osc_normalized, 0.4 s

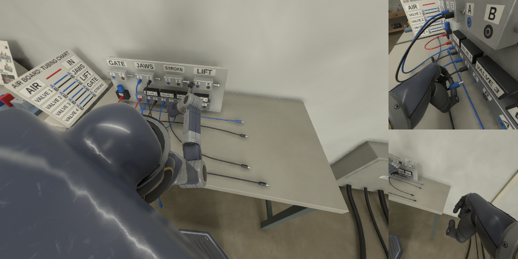R 381 -474 1271, 1 45 -90, 82 51 26, 10, tips 17 29 106, 18 64 108, 6 44 74, -10 40 66, -21 39 59. L 422 615 912, 37 30 -88, 63 -78 0, 1, tips 18 -36 106, 19 -58 108, 7 -45 63, -10 -43 56, -22 -42 51. Base. Head 50 50. Camera 82 58 1516, 41 49 -77, 77 -64 0

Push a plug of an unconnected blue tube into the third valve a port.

[0.001, 0.002, 0.000, 0.000, 0.000, 0.000, 0.80, 0.000, 0.000, 0.000, 0.000, 0.000, 0.000, 0.000, 0.000, 0.000, 0.000, 0.000, 0.000, 0.000, 0.000, 0.000, 0.054, 0.055, -0.071, -0.003, -0.004, 0.006, 1.00, 0.000, 0.000, 0.000, 0.000, 0.000, 0.000, 0.000, 0.000, 0.000, 0.000, 0.000, 0.000, 0.000, 0.000, 0.000, 0.000, 0.000, 0.000, 0.000, 0.000]
